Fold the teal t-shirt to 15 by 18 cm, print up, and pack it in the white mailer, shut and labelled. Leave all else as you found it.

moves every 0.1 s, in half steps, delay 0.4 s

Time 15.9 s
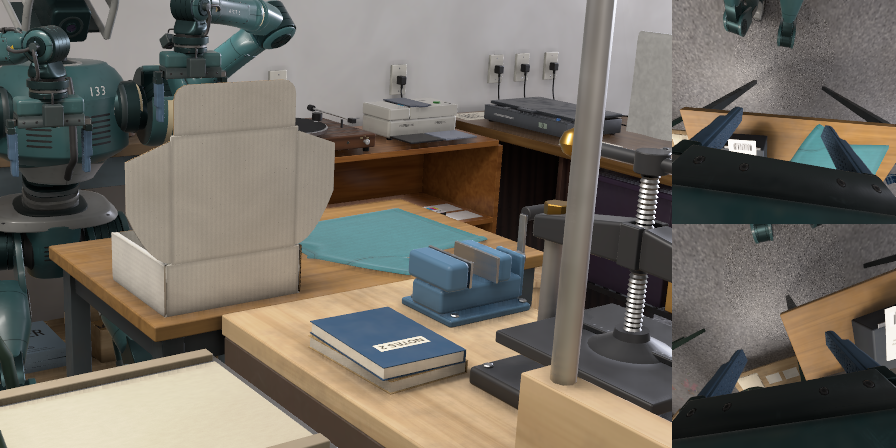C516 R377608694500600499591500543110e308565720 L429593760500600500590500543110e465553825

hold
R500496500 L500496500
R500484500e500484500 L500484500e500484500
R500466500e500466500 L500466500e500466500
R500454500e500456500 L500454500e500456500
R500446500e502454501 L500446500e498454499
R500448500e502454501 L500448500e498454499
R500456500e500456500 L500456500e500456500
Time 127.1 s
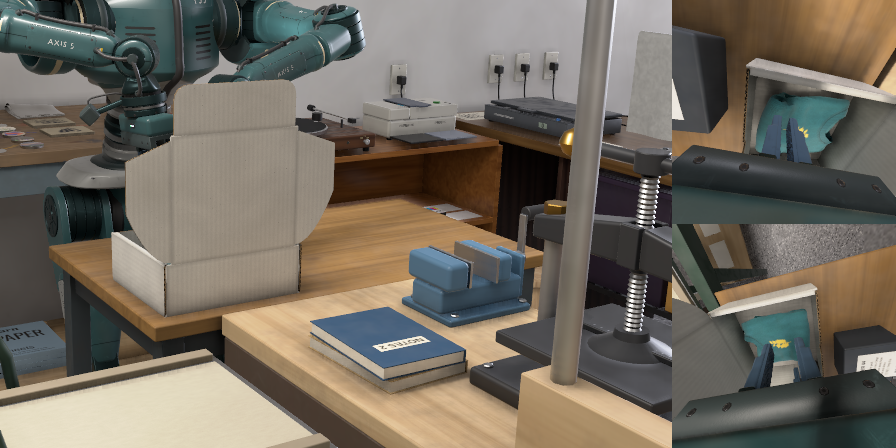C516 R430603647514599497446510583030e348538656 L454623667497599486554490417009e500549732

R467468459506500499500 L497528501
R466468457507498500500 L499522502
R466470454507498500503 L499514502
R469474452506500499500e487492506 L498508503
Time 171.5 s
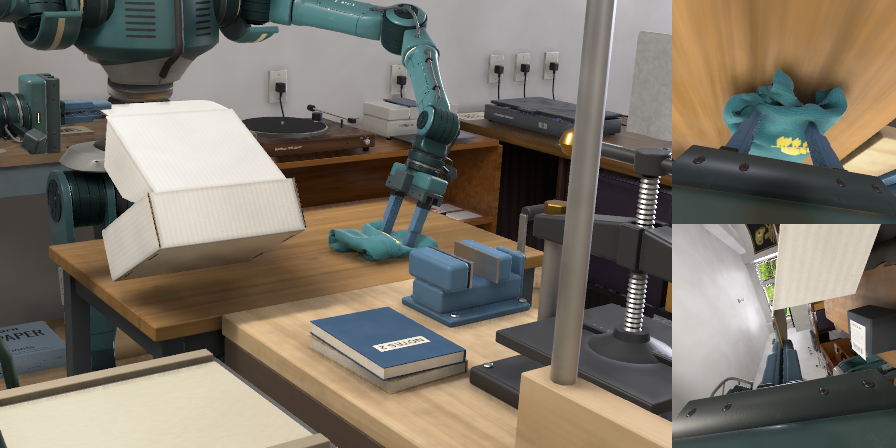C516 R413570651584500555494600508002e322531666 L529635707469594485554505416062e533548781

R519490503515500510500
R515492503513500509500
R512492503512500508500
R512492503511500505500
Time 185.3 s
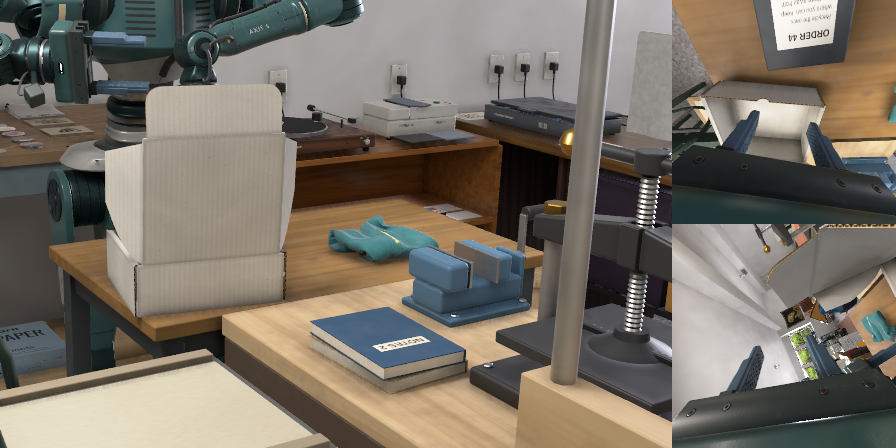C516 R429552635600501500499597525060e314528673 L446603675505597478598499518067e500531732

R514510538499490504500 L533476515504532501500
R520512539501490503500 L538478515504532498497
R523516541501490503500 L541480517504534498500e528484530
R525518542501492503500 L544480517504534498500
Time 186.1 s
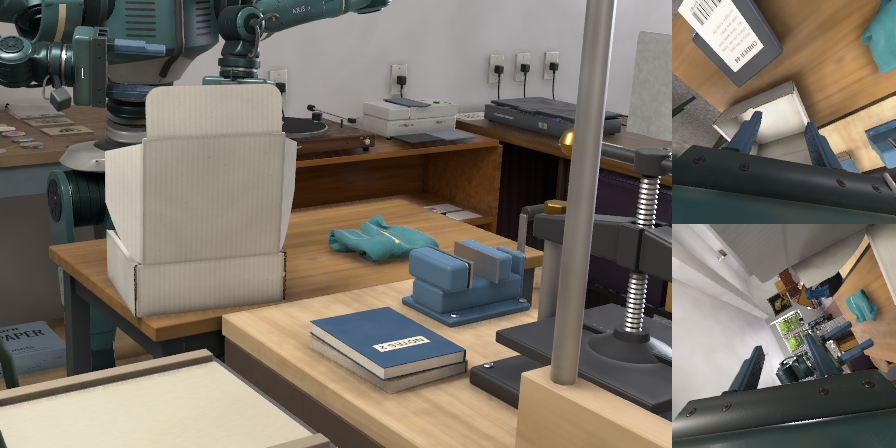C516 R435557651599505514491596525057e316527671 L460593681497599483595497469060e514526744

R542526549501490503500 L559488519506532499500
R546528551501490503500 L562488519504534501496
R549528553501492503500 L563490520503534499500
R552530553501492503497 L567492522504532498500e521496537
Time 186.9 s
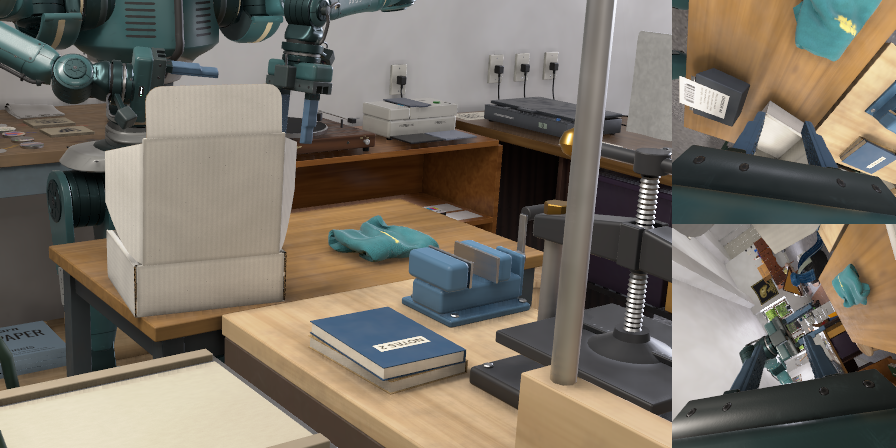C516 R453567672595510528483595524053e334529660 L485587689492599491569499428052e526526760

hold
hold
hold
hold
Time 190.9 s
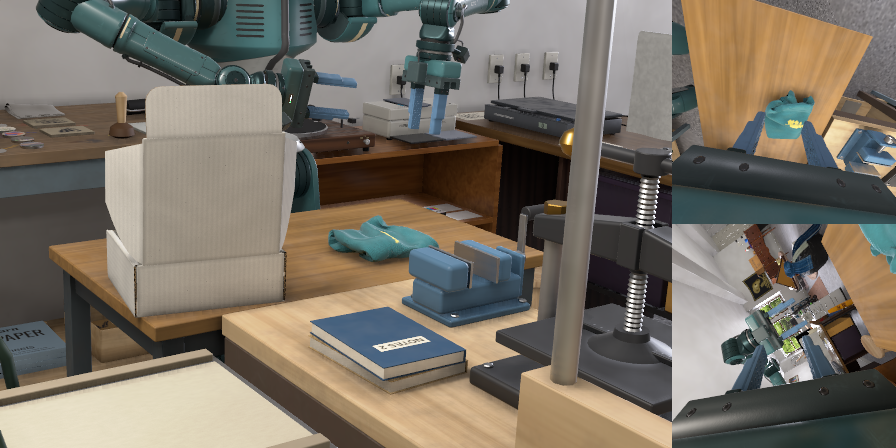C516 R506577715595511530481595524051e387537696 L540591727492600494556500417052e576531799

R500540500e500544500 L500542500e500544500
R500530500e497536501 L500530500e500536500
R500516500e497522501 L500516500e498522499
L500504500
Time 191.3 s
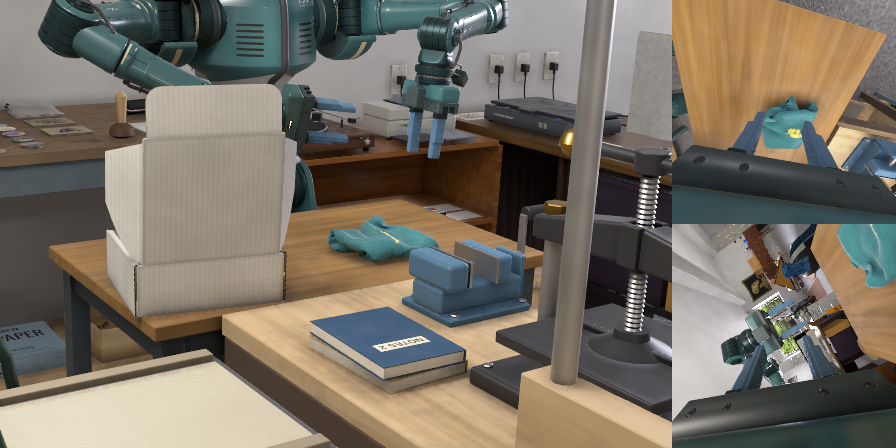C516 R506588715595511530481595524051e388548696 L540602727492600494556500417052e576542799

hold
hold
hold
hold
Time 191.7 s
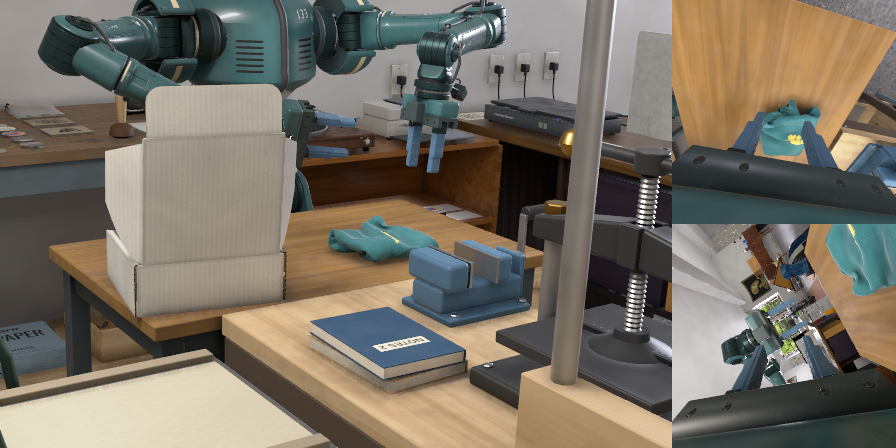C516 R506592715595511530481595524051e387553696 L540606727492600494556500417052e576547799

hold
R501498498
R502496497501502498500
R506494494499502497500e506500499
R507492493499504497500e506496499
R508486491501506496500e503498499
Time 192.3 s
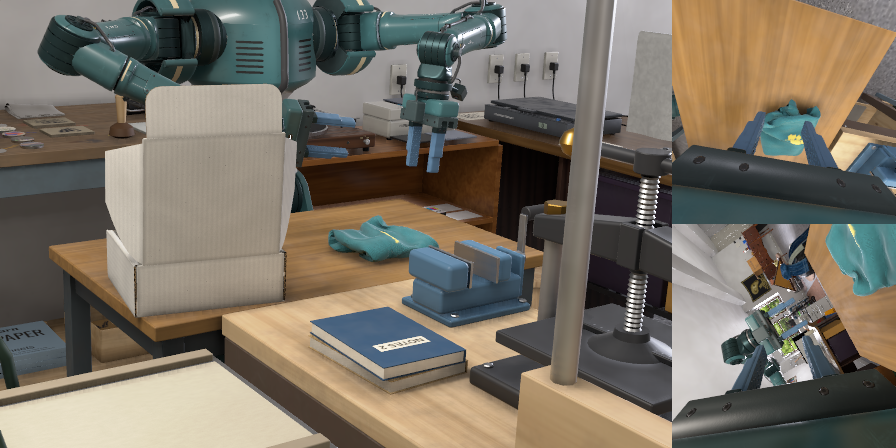C516 R506592715595511530481595524051e387552696 L540606727492600494556500417052e576547799

R509484489501506496500e503498499
R509482487500506493500e506496499
R513482484500508493500e508498498
R515480481500510493500e508498498
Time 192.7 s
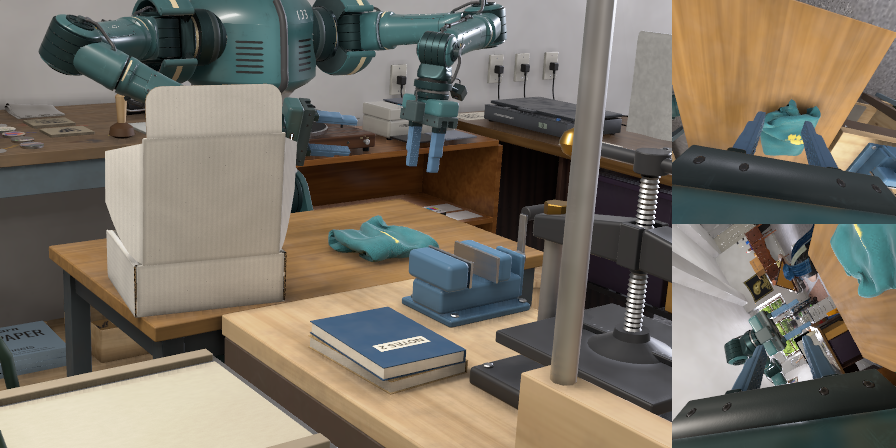C516 R508590714596509527484595525051e388552696 L540606727492600494556500417052e576547799

R514478478500512493500e508494498
R514478475500512493500e508494498
R516478472499514494500e508494498
R517478470499516494500e508496498
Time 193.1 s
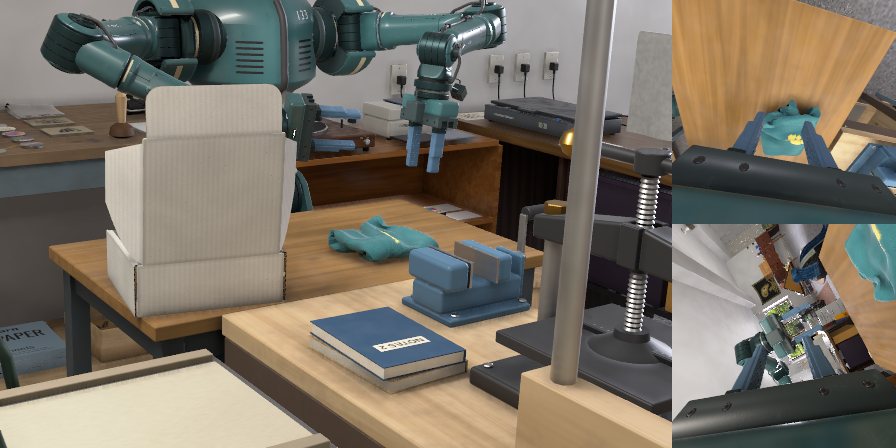C516 R510586711597505522489596526051e389551695 L540606727492600494556500417052e576547799

R516476468499518494500e508494498
R516478465499518494500e511490498
R515480462498520496500
R513486461498520499500
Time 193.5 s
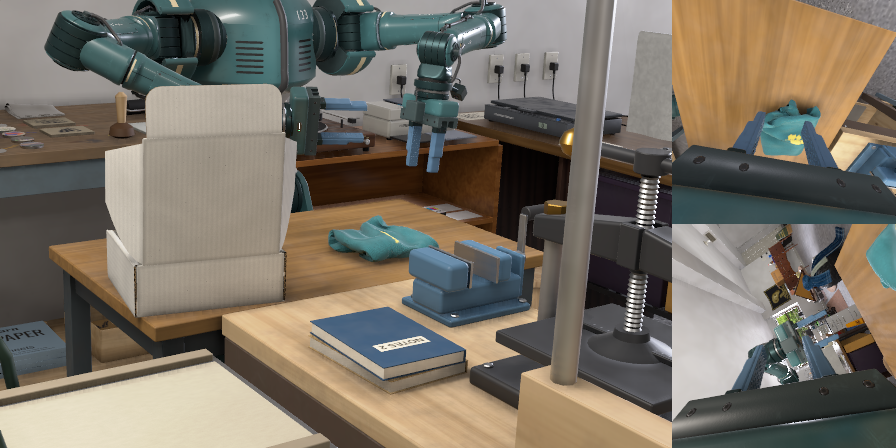C516 R513581705599500513497597526051e391550695 L540606727492600494556500417052e576547799

R513488461499522502500
R513490458498522503500e513490499
R511494457498522506500e513492499
R508498458499522509500e510492499
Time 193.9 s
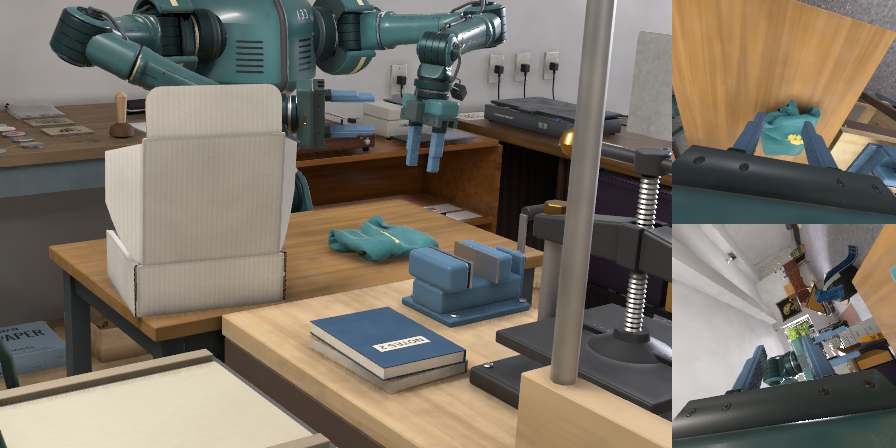C516 R516577698600497499503597525051e393548695 L540606727492600494556500417052e576547799

R506502461498522511500e513492499
R505508463497522515500e513492499
R504512464498522518500e514484500
R502518471501520520500e514486500
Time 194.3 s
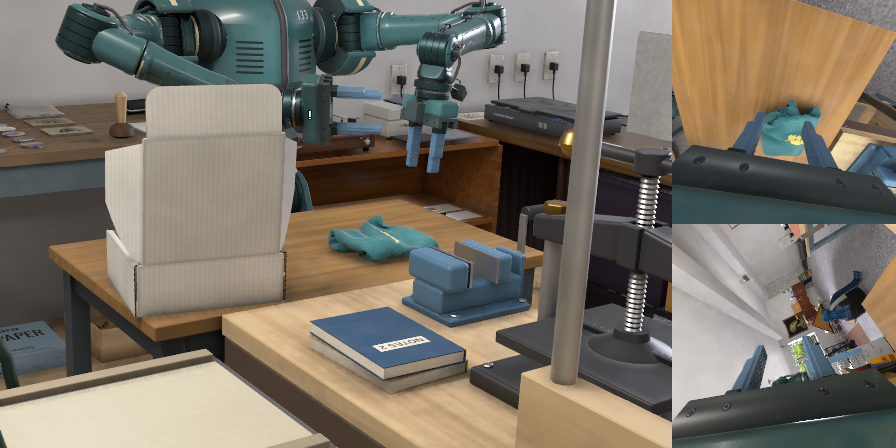C516 R519575689599500483504597523051e396546694 L540606727492600494556500417052e576547799

R502520475503516521500e514488500
R498524477502514523500e514488500
R496528483503512525500e510490499
R493530488507510526500e512490500
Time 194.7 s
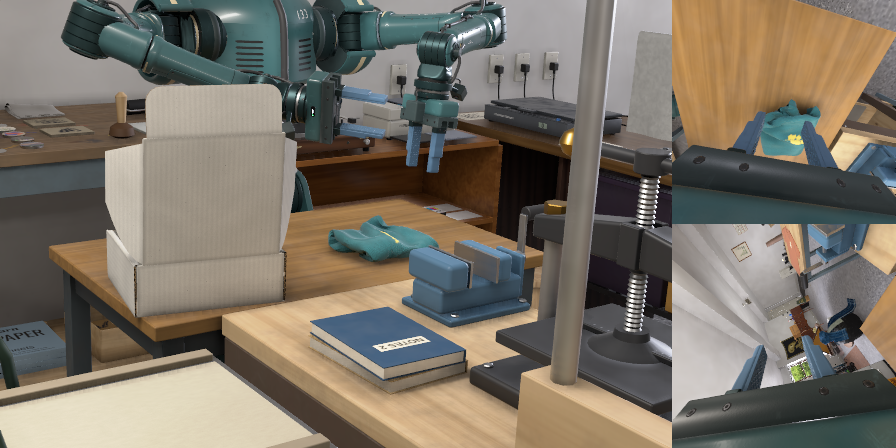C516 R520577681594510468497598522051e399544694 L540606727492600494556500417052e576547799

R490534493511510526500e509488501
R485538497514510526500e509488501
R482538502519508526500e506490502
R480538506522508524500e506492502
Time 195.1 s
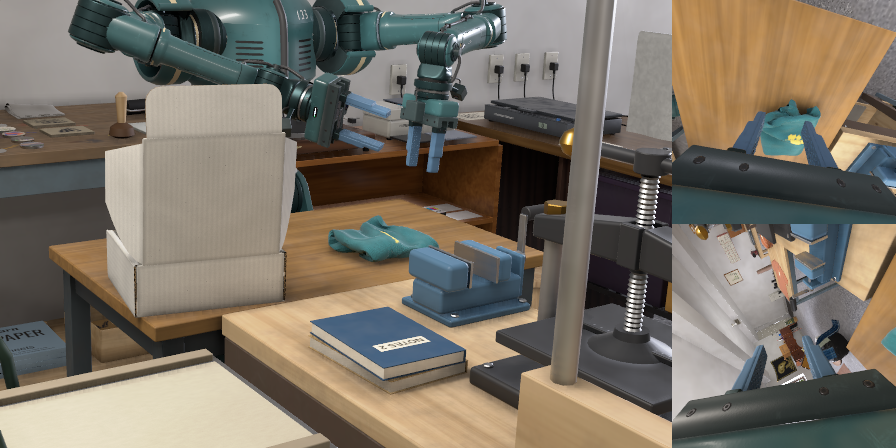C516 R519582677587527460482595525051e401542694 L540606727492600494556500417052e576547799

R479538510524506522500e506494502
R479538517524504522500e504494501
R480534523525502521500e504494501
R480530527526502519500e506494502
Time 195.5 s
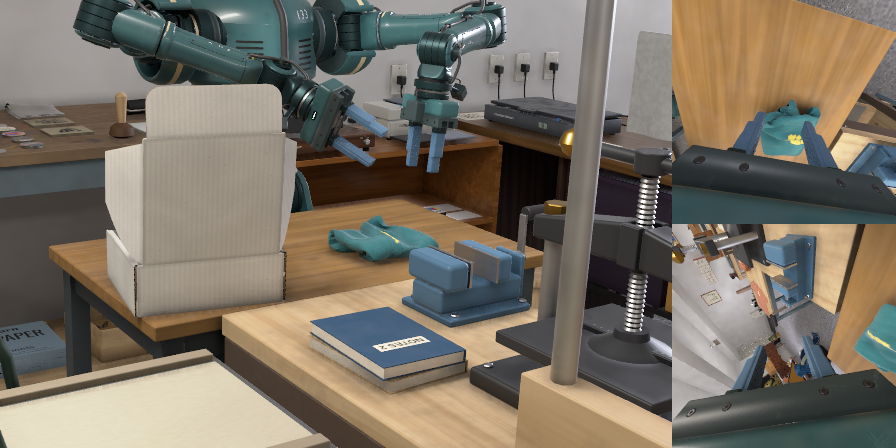C516 R516590676578548459467587538051e403540694 L540606727492600494556500417052e576547799

R481526533526500519500e502494501
R483522537524496518500
R485518538523494515500
R485514538525496514500
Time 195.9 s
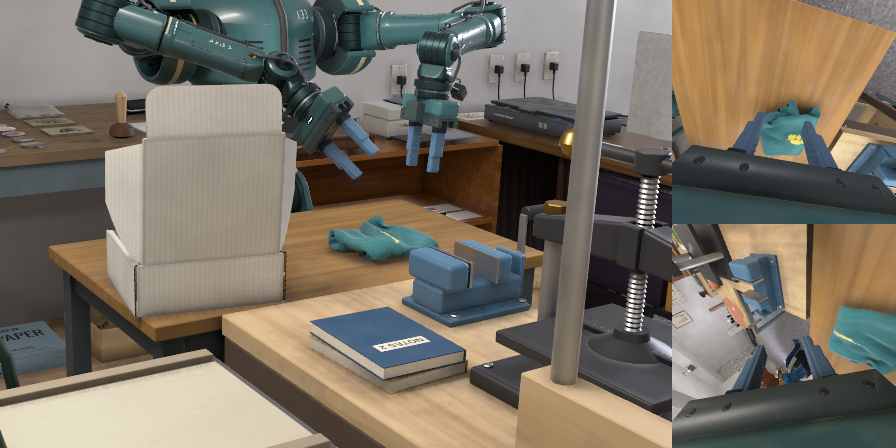C516 R512597680568566467456572553051e403539694 L540606727492600494556500417052e576547799

R487510539523494512500
R491506539522494510500
R492506538521494509500e504496501
R492504535519494508500e503492502
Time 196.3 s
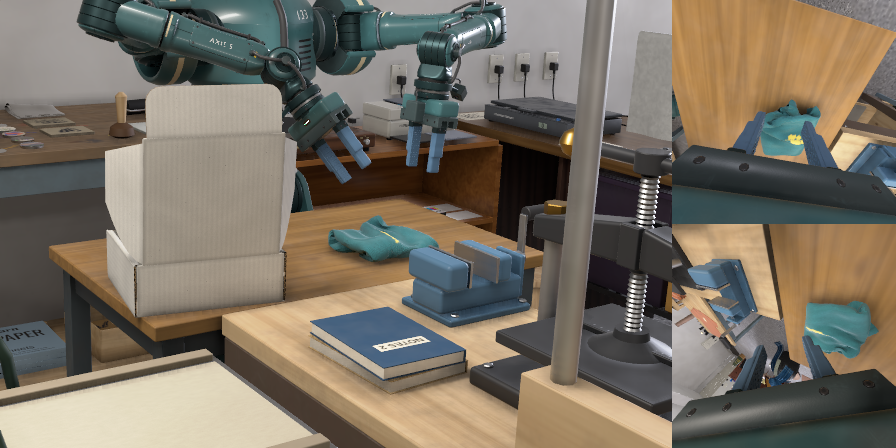C516 R508602688560578481447556564051e404538695 L540606727492600494556500417052e576547799

R494498532517494506500e502494501
R495498530517494504500e500498500
R497498527513494502500e500498500
R496498521511496502500
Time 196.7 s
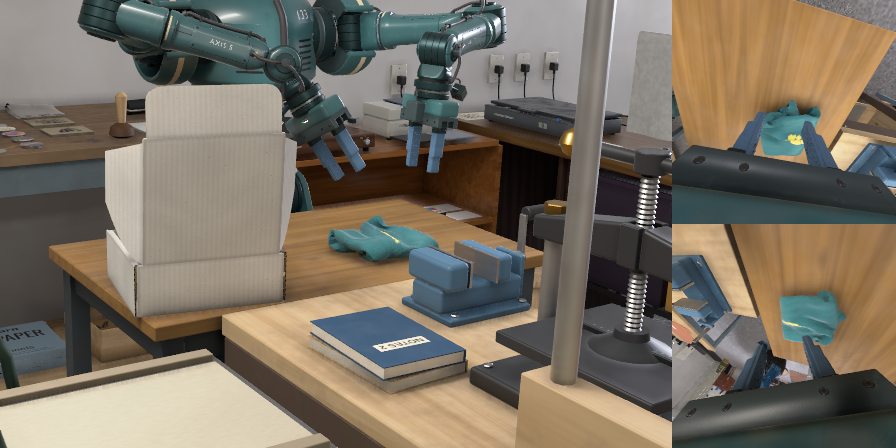C516 R506603696555584497441541569051e404537695 L540606727492600494556500417052e576547799

R497496519509496504500
R497498515508496503500e502498501
R499498509504498501500
R499498504503500499500
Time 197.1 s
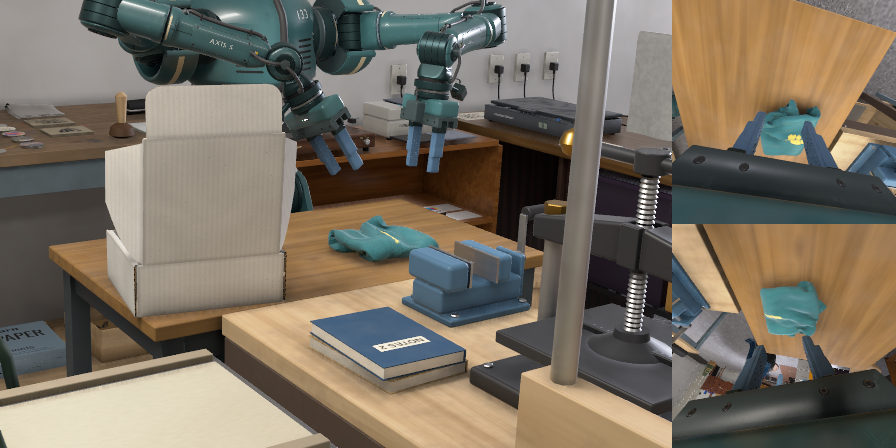C516 R505603702552585508437532571051e404537695 L540606727492600494556500417052e576547799

hold
hold
hold
R504506493501502506500 L500506493
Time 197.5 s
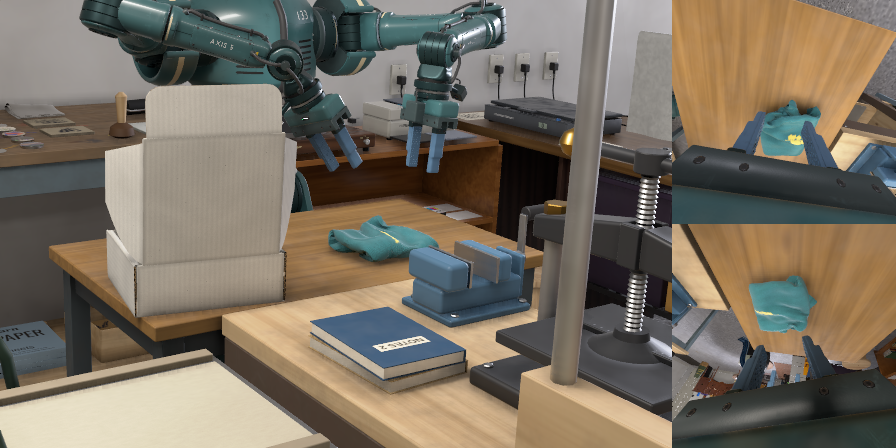C516 R505602705551585513435528571051e404536695 L540606727492600494556500417052e576547799

R508512488501504510500 L499510483502500501500
R513518484500504514500 L499514476503500502500
R515520481501504517500 L499516473
R516522479502506518500 L500518471502500501500
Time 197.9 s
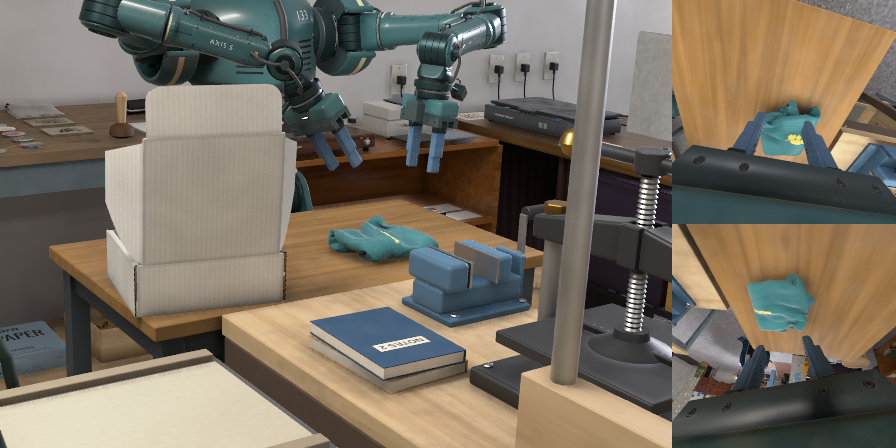C516 R505603705550585513435527571051e405537695 L540606726492600494556500417052e576547798

R515522477501508520500 L499518468503500502500
R516524475502508523500 L498518466503500502500
R516526475502508523500 L498520466503500502500
R518526476502508523500e561506509 L500522464503500502500
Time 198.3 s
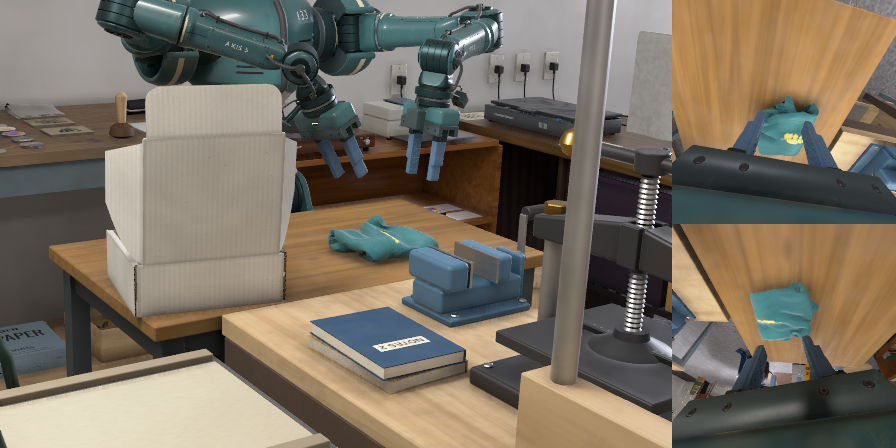C516 R508607701540591513435518574051e414537695 L540610721490599496556502417052e573549793

R519526474501508520500e562506511 L500520464503500502500
R518524476501506520500 L500520467
R515522477501506520500 L499518468502500501500
R516520479501506520500 L499518468503500502500
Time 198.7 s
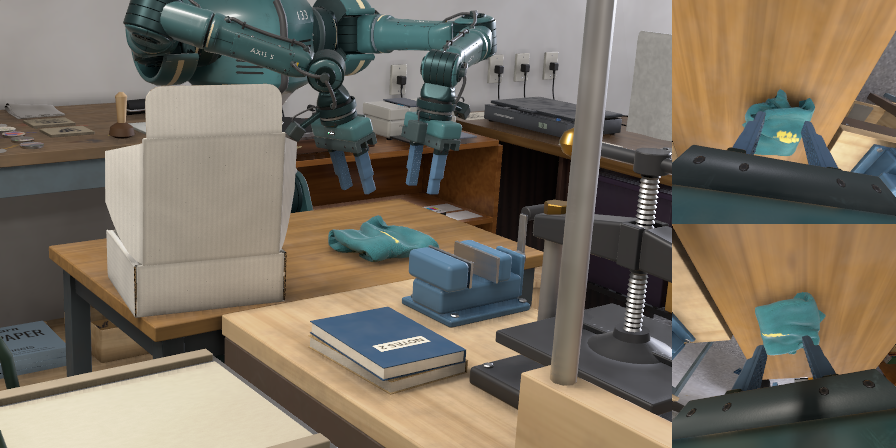C516 R511612695525596513438506578051e426538696 L540614713488599500555506417052e568552785

R513520480501506517500 L499516473
R511518483500506514500 L499514476502500501500
R509512487500504512500 L499510480
R507506493500502507500 L499506490
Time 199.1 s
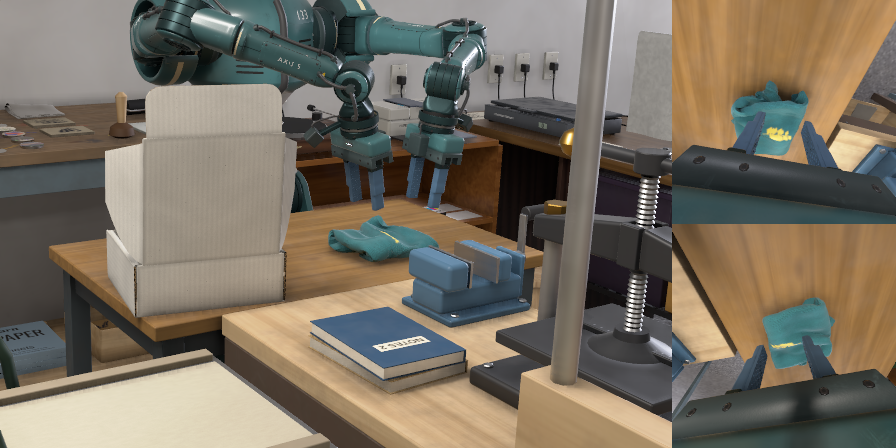C516 R515617690511598514442495581051e439542698 L539618706487599502555509417052e562556778

hold
R500500500 L500500500
hold
hold
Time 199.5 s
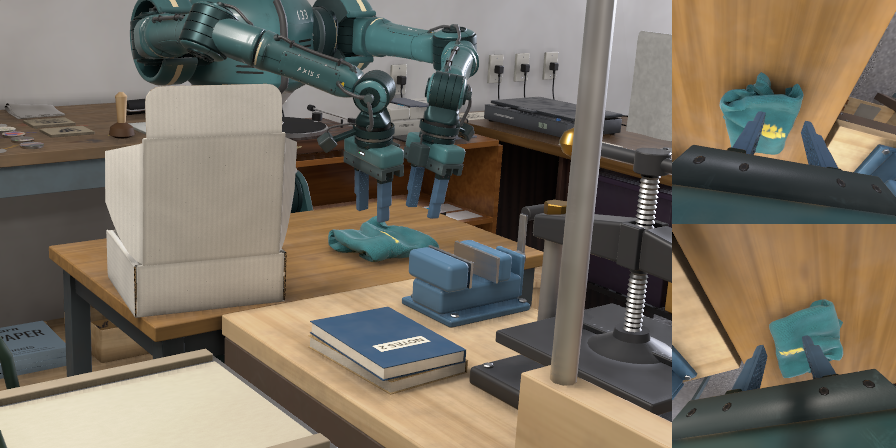C516 R517620687503599514445490583051e446546701 L539620702486599503555510417052e558558775

hold
R500508500 L501508498
R500518500500502500500 L501516498500502500500
R501526498 L501524498
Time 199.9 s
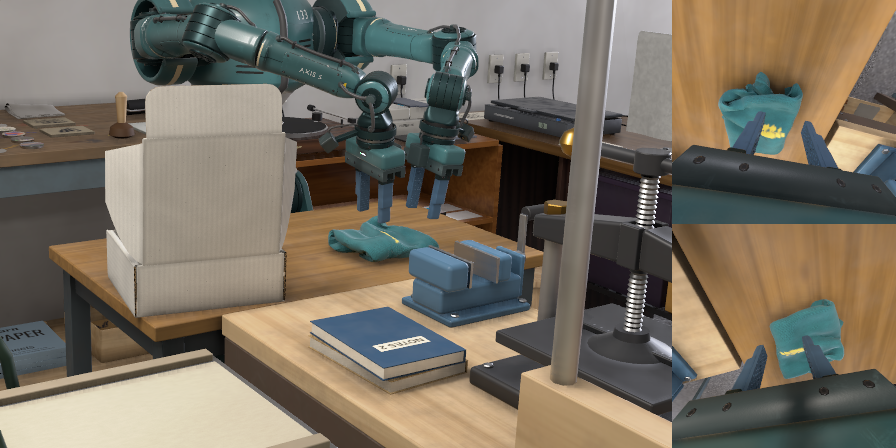C516 R517620687503599514445490583051e446546701 L539620702486599503555510417052e558558775

R501530498 L501528498500502500497
R502532501500502500500 L500532500500502500497
R501534503 L500532500
R500534500e508514503 L501534498e493512496
R501534498500502500500 L501534498500502500500e491510492
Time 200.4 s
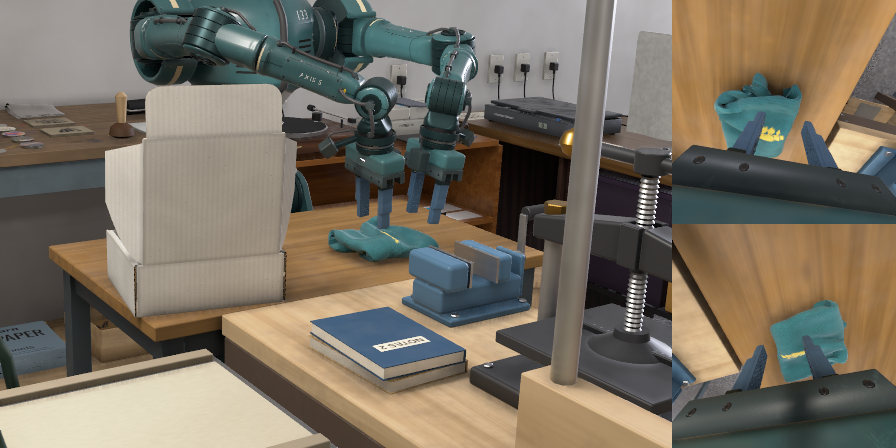C516 R517624687503599514446490583051e447549701 L539624702486599503554510417052e557560774

R503532499 L501530498
R502530501 L500528500
R500526500 L500526500
R500522500498502499500 L501520498500502500500
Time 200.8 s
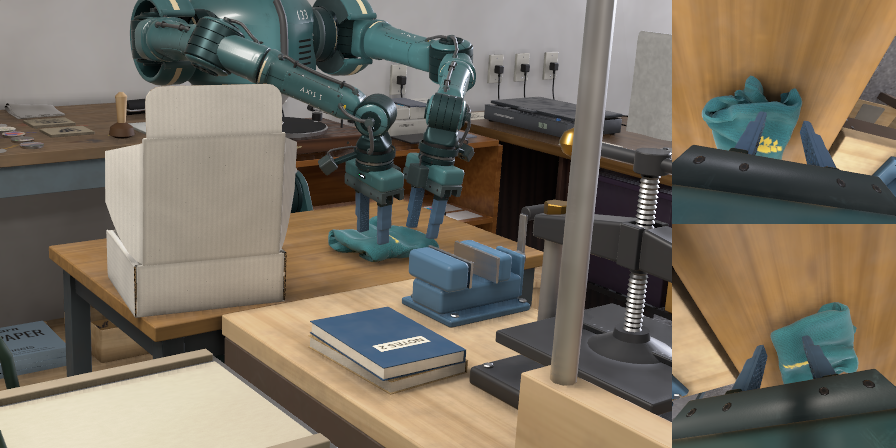C516 R517631687503599514446490584051e448552701 L539631701486599503554510416049e556563773

R500512500 L501512498
R499504502500500500500
R500500500
L500500500
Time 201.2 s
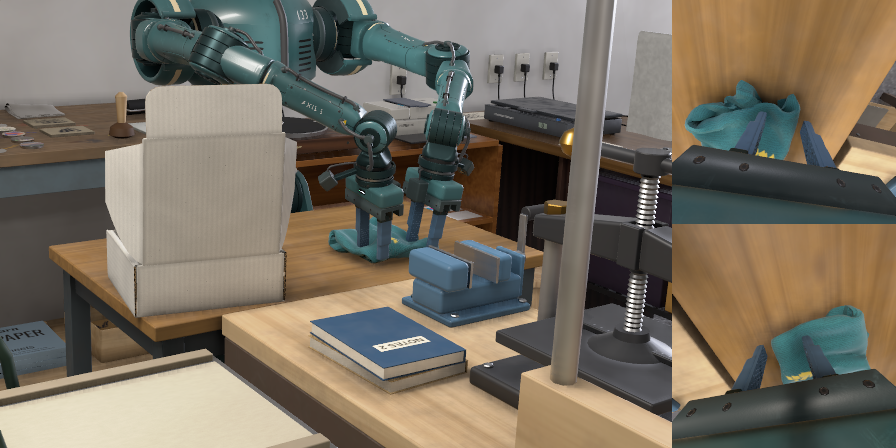C516 R517637687503599514447490584051e449556702 L539637701486599503553510416049e554566773

hold
R500504500 L500504500
R500506500 L500506500
hold
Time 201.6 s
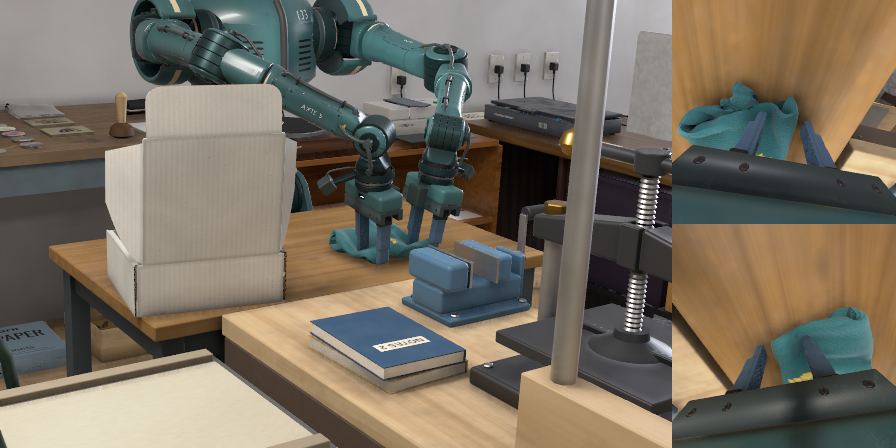C516 R517638687503599514448490585051e449556702 L539638701486599503552510415049e554567772

hold
hold
R500504500 L500506500
R500506500
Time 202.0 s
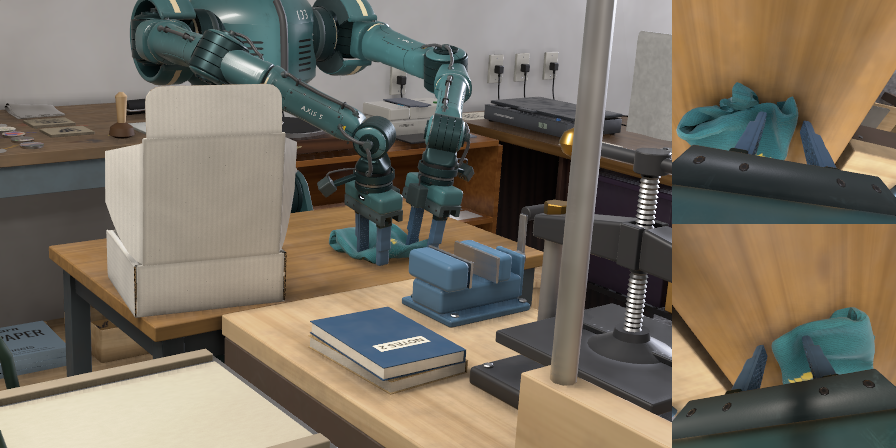C516 R517639687503599514448490585051e449557702 L539638701486599503552510415049e554567772

L500506500
hold
hold
hold
R499502502500500500495 L499504502500500500494
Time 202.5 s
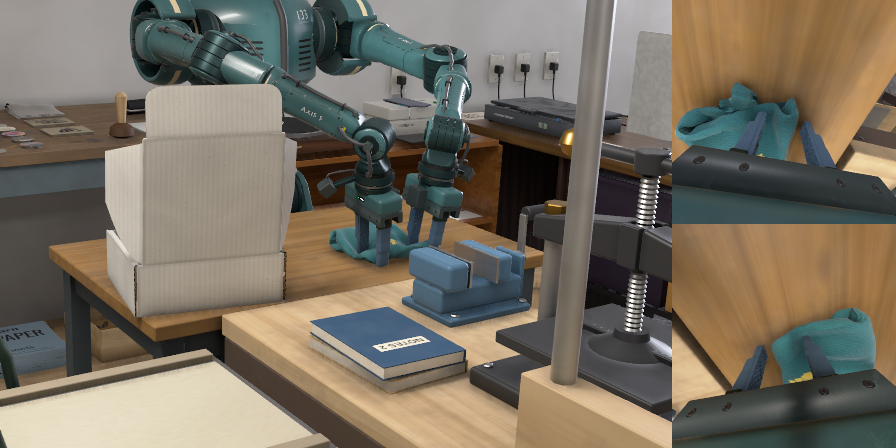C516 R517639687503599514448490585051e449557702 L539638701486599503552510415049e554567772

R497502505 L498504503
R497500505 L497504505
R497500505500500500495 L497504505498500499495
R497502505 L496504507
R497502505500500500495 L497504505500500500495
R497502505 L496504507
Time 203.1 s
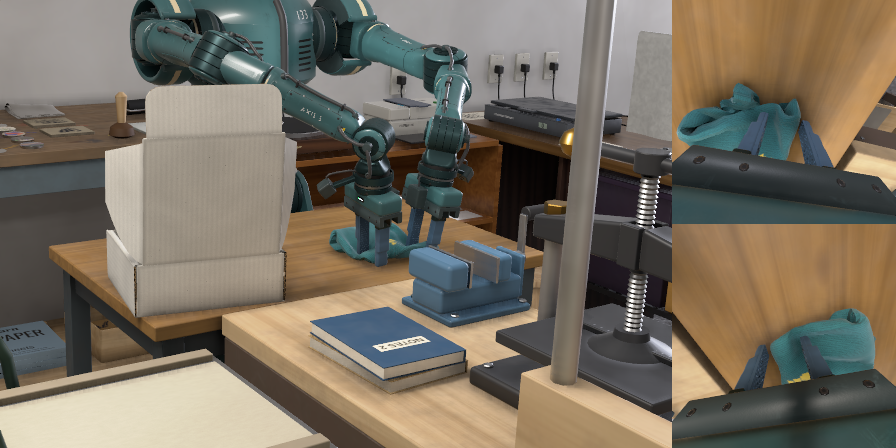C516 R517639688503599514447490584046e449557701 L539638702486599504552511415043e554567773

R495502504500500500495 L496504507500500500495
R496502507 L496504507
R497502505499500502495 L497504505498500499495
R497502505 L497504505
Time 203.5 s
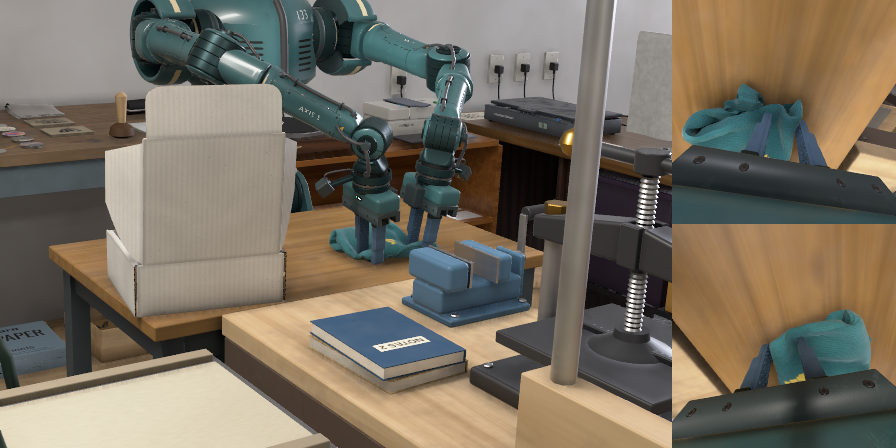C516 R516639689503599514447490585036e448556701 L538638703486599504552511415033e556567774

R496502507500500500495 L498504506500500500495
R495502504 L497504505
R496502502500500500495 L497504505500500500495
hold
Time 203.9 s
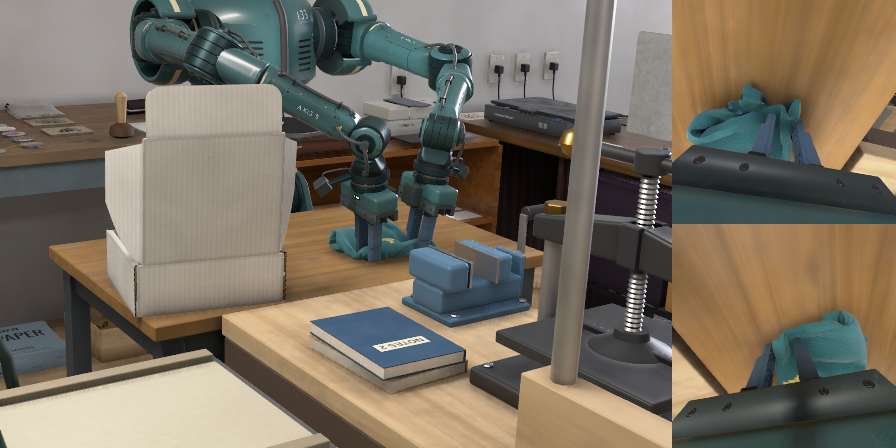C516 R515639690503599514448490585026e447555701 L537638704486599503552510415023e557567775

R500502500500500500495 L499506502500500500495
hold
R500504500500500500496 L500506500501500498497
hold
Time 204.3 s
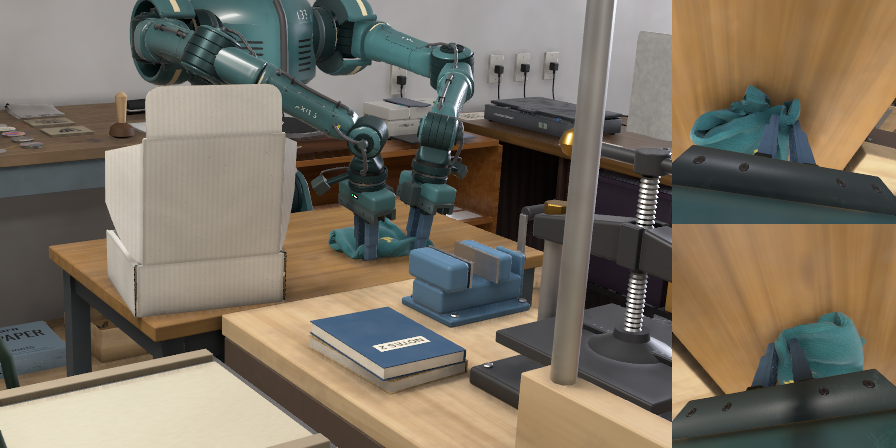C516 R515639691503599514448490585018e446555700 L537638705486599503552510415015e558567775

R500504500500500500497 L502506501500500500497
hold
R500506500502500501497
hold
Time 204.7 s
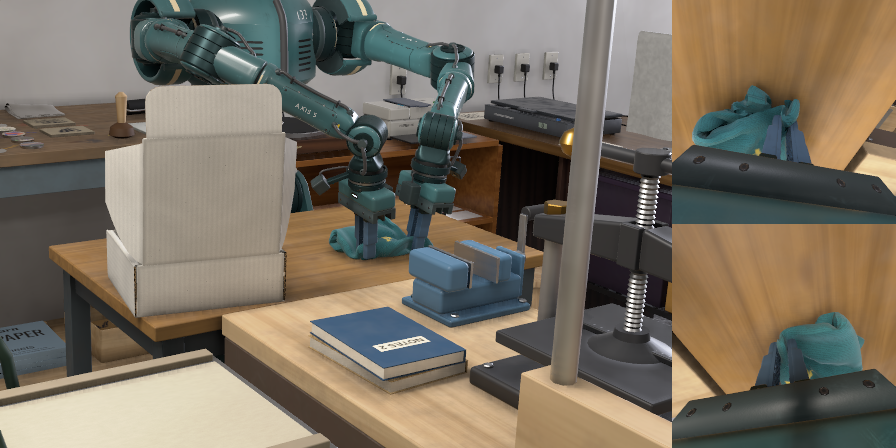C516 R515639691504599514448490585012e446555700 L537638705487599503552510415008e558566775

hold
R500506500499500502500
R500502500499500502497 L500504500
R499490502498500499505e498484499 L499490502498500499500
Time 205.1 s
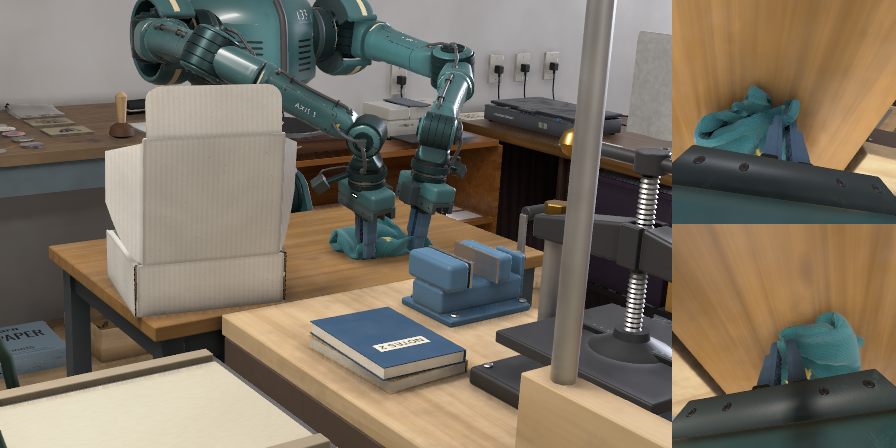C516 R515639691504599514448490585009e446555700 L537638705486599503552510415007e558567775

R497476505497500498505e492468497 L497474505497500498500
R496464507497500498500 L496464507497500498500
R495458508497500498500 L496458507497500498500
R495458508497500498500 L495458508497500498500
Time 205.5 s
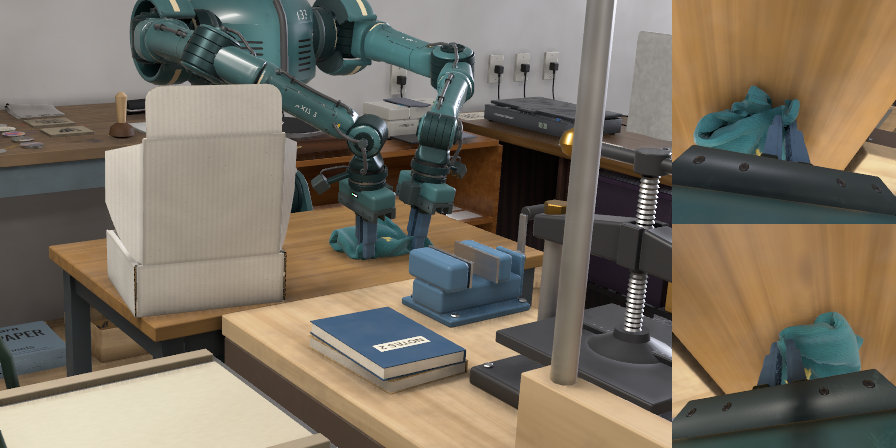C516 R515638692503599514448490585009e446553700 L536638705486599503552510415007e558566776

R495458508497500498500 L496456509497500498500e514466511
R495456511497500498500 L495456511497500498500
R495454511 L495456511
R494454513498500499500 L492456512498500499500
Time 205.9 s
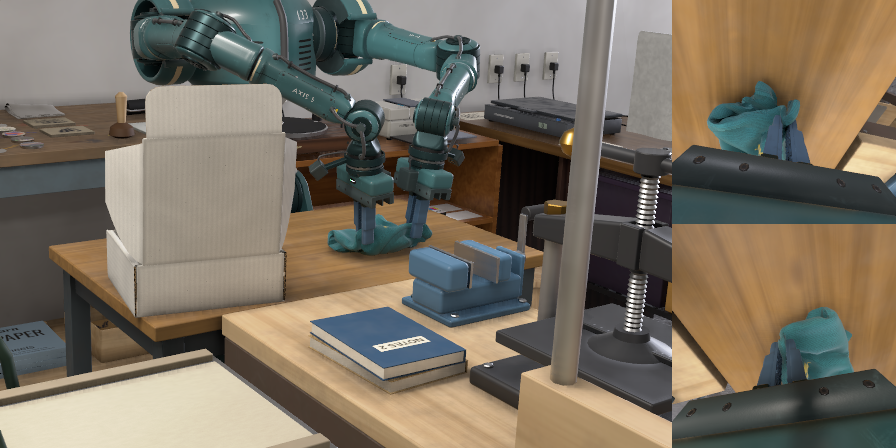C516 R513631693505599511447493585009e442546699 L536630707488599501553507415007e562561779

R492452512 L495452511498500499500
R494450513498498499500e488462507 L493448515498498499500
R497446515498494499500e492464509 L492446519498494499500
R501442517497488501500e493470507 L495442523498488499500e512464525
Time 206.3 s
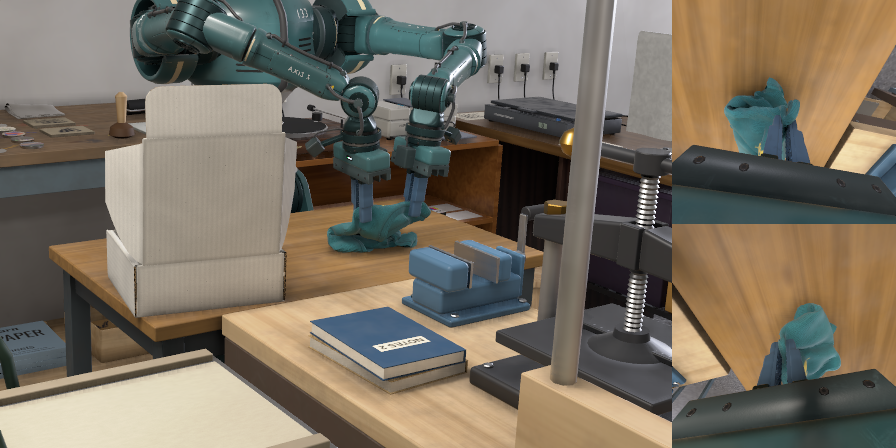C516 R513621695507599509447496585009e439539699 L535621709490599498553504415007e565555781

R504438517498484499500e495472508 L496440528498484499500e517460525
R507438519498480499500e499472509 L495438533498480499500e515462531
R511438519498476499500e502476511 L494438534500476500500e515464531
R512440518498474499500e507478512 L497440534500474500500e513464532
